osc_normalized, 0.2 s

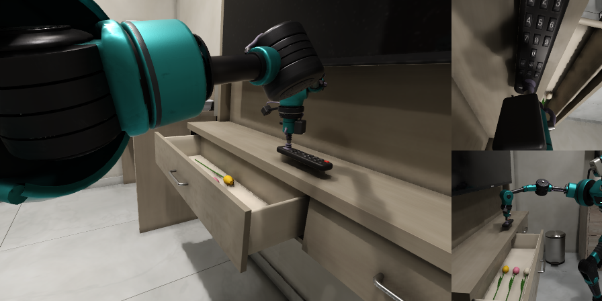R 617 -394 209, 5 -6 -100, -92 38 -7, 0. Camera -74 -389 398, 92 25 -29, 27 -96 5

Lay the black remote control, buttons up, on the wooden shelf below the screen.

[0.007, -0.026, -0.099, 0.000, 0.000, 0.000, 1.00]
